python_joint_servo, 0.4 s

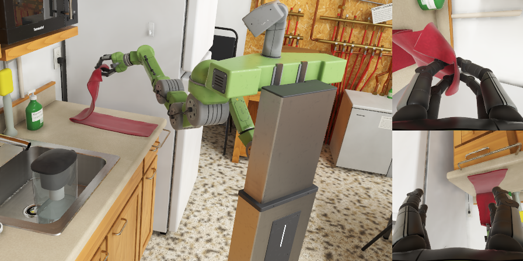R joints -4 -11 45 104 160 106 45, 592 -103 1021, 74 29 -61, -36 93 0, 126, tips 18 -74 147, 18 74 147, -18 74 147, -18 -74 147. L joints -9 59 30 20 109 73 32, 872 250 1173, 73 58 -38, 29 23 93, 2, tips 18 2 146, 18 -16 148, -18 -4 147, -18 8 146. Torso joints 668. Camera -849 930 1709, 73 -55 -41, -56 -82 10
right.servo_j([-0.069, -0.184, 0.793, 1.807, 2.796, 1.844, 0.793])
right.gripper.move(0.126)
right.move_thumb(0.018, -0.074, 0.147)
right.move_index(0.018, 0.074, 0.147)
right.move_middle(-0.018, 0.074, 0.147)
right.move_ring(-0.018, -0.074, 0.147)
left.servo_j([-0.150, 1.036, 0.525, 0.345, 1.908, 1.268, 0.554])
left.gripper.move(0.002)
left.move_thumb(0.018, 0.002, 0.146)
left.move_index(0.018, -0.016, 0.148)
left.move_middle(-0.018, -0.004, 0.147)
left.move_ring(-0.018, 0.008, 0.146)
torso.move(0.668)

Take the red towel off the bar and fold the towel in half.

right.servo_j([-0.069, -0.185, 0.794, 1.807, 2.796, 1.845, 0.793])
right.move_middle(-0.018, 0.073, 0.147)
right.move_ring(-0.018, -0.073, 0.147)
left.servo_j([-0.087, 1.172, 0.375, 0.356, 1.885, 1.047, 0.653])
left.gripper.move(0.000)
left.move_thumb(0.019, -0.022, 0.130)
left.move_index(0.018, 0.024, 0.124)
left.move_middle(-0.018, 0.032, 0.122)
left.move_ring(-0.018, -0.026, 0.124)
